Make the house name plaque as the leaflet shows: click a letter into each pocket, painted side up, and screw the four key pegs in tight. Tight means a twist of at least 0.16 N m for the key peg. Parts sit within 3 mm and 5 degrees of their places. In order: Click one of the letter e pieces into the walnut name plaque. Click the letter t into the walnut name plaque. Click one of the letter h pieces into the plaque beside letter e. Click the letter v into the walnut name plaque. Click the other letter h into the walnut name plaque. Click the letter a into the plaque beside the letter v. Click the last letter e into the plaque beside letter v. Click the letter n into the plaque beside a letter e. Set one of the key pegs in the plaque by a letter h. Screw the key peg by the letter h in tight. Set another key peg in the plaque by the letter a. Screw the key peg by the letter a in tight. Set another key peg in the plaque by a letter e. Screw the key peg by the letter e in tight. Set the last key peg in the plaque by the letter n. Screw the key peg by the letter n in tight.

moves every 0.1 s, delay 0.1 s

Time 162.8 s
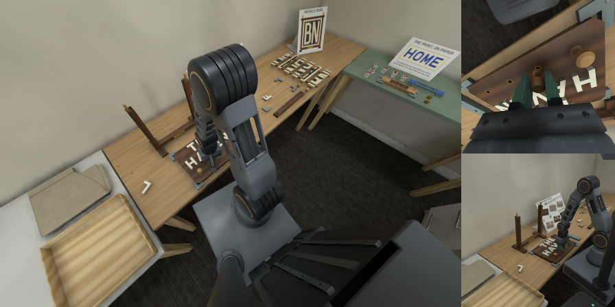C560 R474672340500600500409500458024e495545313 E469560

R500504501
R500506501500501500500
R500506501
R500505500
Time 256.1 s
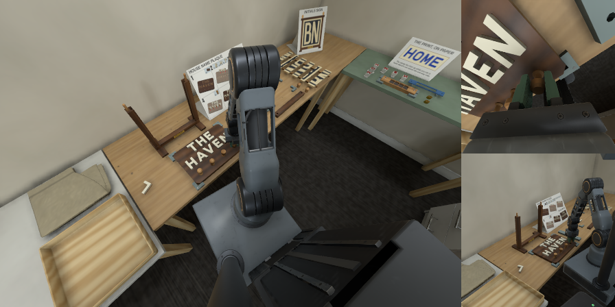C560 R503676367500600500600500495024e510551329 E469560

R500500499500556500500
R500500499500556500500
R500500499500556500500
R500500499500557500500
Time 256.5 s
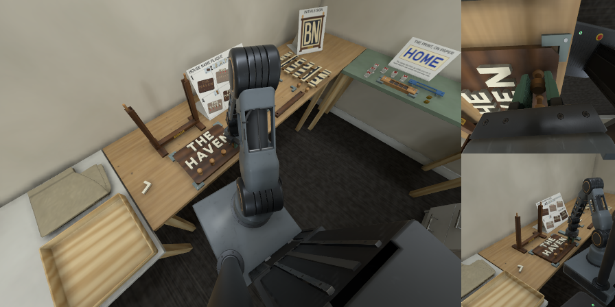C560 R503676367500600500564500423024e510551329 E469560

R499500499500557500500
R499500500500556500500
R499500500500556500500
R499500500500557500500
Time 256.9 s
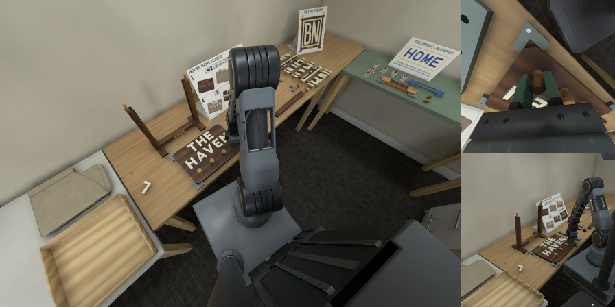C560 R503676367500600500496500400024e510551329 E469560

R499500500500556500500
R499500500500556500500
R499500500500556500500
R500500500500544500514
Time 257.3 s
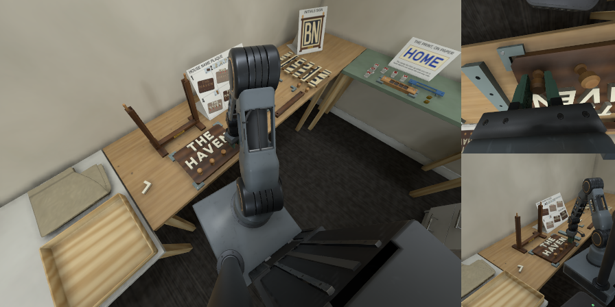C560 R503676367500600500417500444024e510551329 E469560

R500500500500522500508
R500500501500506500500
hold
hold
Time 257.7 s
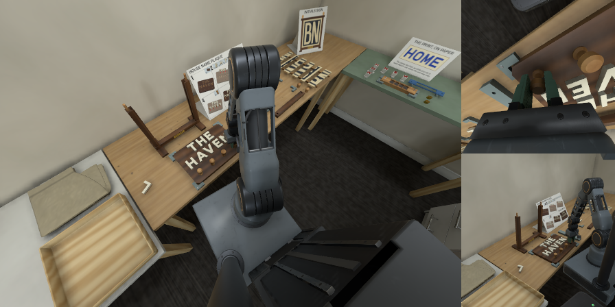C560 R503676367500600501408500462032e510551329 E469560

hold
hold
hold
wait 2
R500500500500478500500
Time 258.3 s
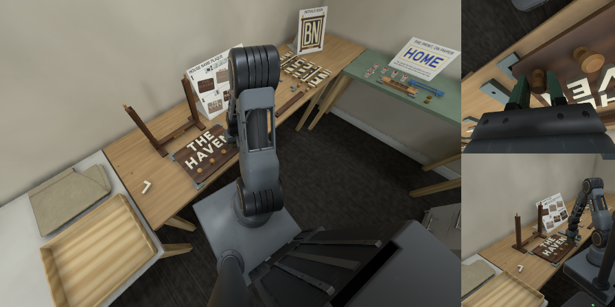C560 R503676367500600500408500461032e510551329 E469560

R500500500500457500500
R500500499500448500500
R500500499500448500500
R500500500500447500500
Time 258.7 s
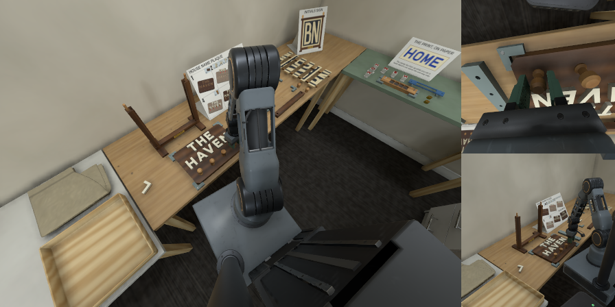C560 R503676367500600501446501416032e510551329 E469560

R500500500500447500500
R500500500499447500500
R500499500499448500500
R500499500500448500500
